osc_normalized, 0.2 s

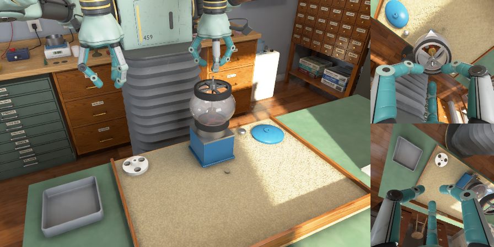R 498 -223 1137, 0 0 -100, -5 100 0, 36, tips 0 -26 147, 22 13 147, -22 13 147. L 455 64 1106, 0 0 -100, 96 -29 0, 38, tips 0 27 133, 23 -13 133, -23 -13 132. Base. Camera 1120 -246 1393, -80 26 -55, 33 94 -3

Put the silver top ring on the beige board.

[0.000, 0.000, 0.000, 0.000, 0.000, 0.000, 0.49, 0.000, 0.000, 0.000, 0.000, 0.000, 0.000, 0.000, 0.000, 0.000, 0.003, 0.003, -0.148, 0.000, 0.000, 0.000, 0.45, 0.000, 0.000, 0.000, 0.000, 0.000, 0.000, 0.000, 0.000, 0.000, 0.000, 0.000, 0.000]
